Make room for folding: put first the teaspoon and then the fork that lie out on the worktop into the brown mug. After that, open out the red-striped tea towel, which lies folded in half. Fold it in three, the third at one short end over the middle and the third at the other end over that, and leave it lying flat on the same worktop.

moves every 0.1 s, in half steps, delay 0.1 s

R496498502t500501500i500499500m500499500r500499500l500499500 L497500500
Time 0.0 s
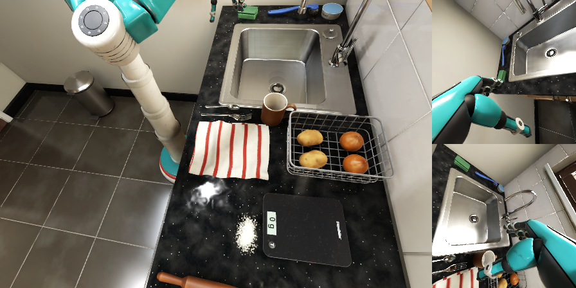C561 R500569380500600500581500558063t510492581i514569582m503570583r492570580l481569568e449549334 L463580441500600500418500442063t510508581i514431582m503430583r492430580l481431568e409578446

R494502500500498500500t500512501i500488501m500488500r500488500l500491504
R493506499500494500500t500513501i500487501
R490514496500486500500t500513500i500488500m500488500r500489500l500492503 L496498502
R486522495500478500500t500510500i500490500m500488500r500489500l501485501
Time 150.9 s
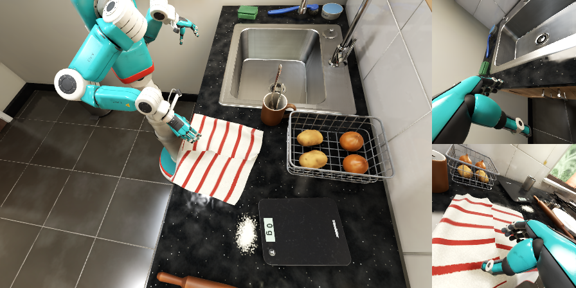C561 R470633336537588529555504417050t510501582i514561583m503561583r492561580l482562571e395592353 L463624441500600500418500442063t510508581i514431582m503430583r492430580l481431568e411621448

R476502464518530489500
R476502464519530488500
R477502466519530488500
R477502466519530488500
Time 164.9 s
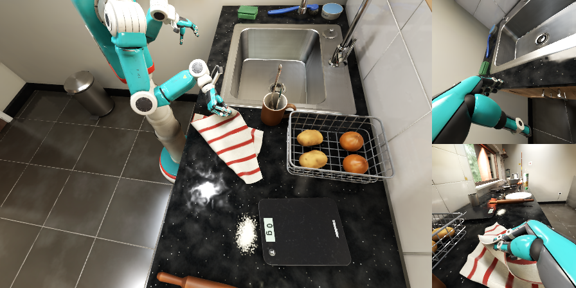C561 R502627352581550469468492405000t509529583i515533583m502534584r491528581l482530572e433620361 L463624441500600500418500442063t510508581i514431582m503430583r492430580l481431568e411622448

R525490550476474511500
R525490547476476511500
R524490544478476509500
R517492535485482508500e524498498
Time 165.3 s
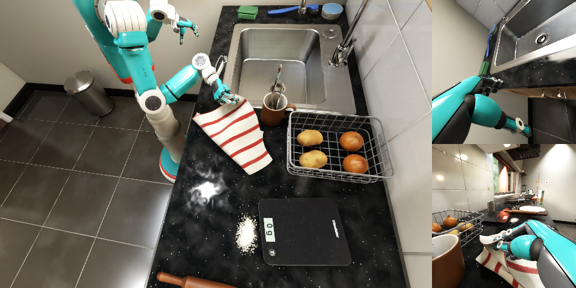C561 R507625362582552474487474404000t509529583i515533583m502534584r491528581l482530572e438621362 L463624441500600500418500442063t510508581i514431582m503430583r492430580l481431568e410622448

R509494522489488506500
hold
hold
hold
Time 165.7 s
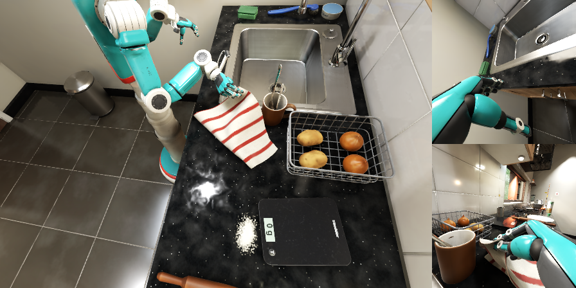C561 R510625366582553477495467406000t509529583i515533583m502534584r491528581l482530572e440620361 L463624441500600500418500442063t510508581i514431582m503430583r492430580l481431568e410622448

hold
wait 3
R487498499496502499500
R472500496492504500500
R450500489486506501500
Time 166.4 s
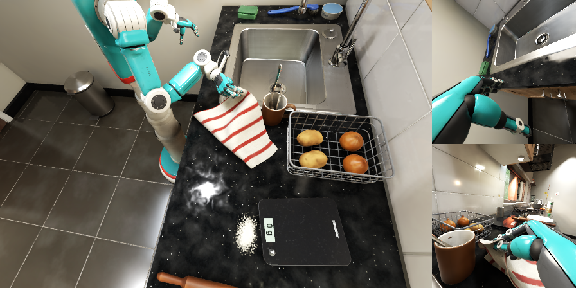C561 R508625366581552475494465407000t509529583i515533583m502534584r491528581l482530572e438620361 L463624441500600500418500442063t510508581i514431582m503430583r492430580l481431568e410622448

R434500483482508499500
R423500481479510499500e433492496
R418502479477510501500
R420502481476510502500
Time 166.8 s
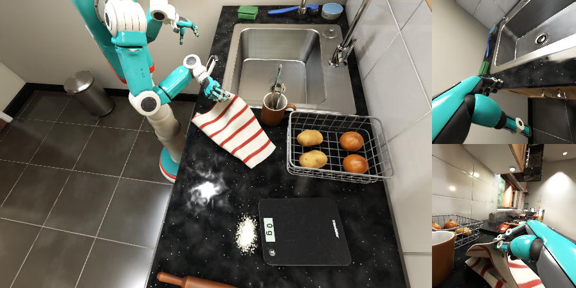C561 R495625362580549464489453413000t509529583i515533583m502534584r491528581l482530572e426618359 L463624441500600500418500442063t510508581i514431582m503430583r492430580l481431568e410621448

R427502482477510501500
R444500487483508501500
R461500492489504500500
R480498495
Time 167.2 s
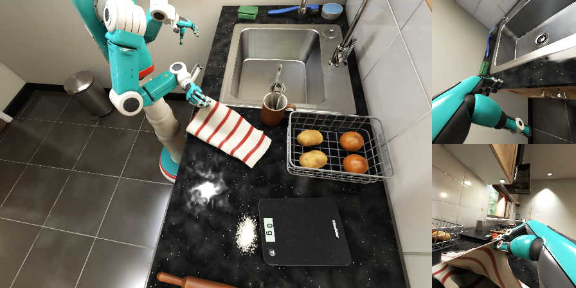C561 R481625358577543453484441421000t509529583i515533583m502534584r491528581l482530572e417614357 L463624441500600500418500442063t510508581i514431582m503430583r492430580l481431568e410621448

hold
hold
hold
hold
